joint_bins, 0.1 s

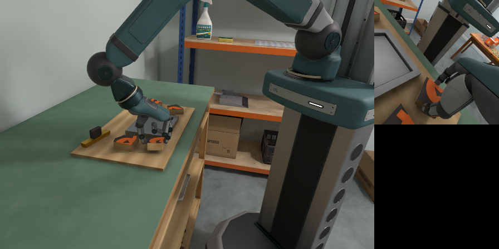R joints 12 55 82 80 -168, 496 -118 39, -4 -12 -99, -93 37 -1, 28, tips 15 17 124, 15 75 125, 6 44 64. Torso joints 655. Base. Camera 741 448 378, -47 -77 -42, -86 50 5

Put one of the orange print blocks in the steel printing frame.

128 119 139 114 156 34 128 128 128 128 128 128 128 129 128 128 128 128 128
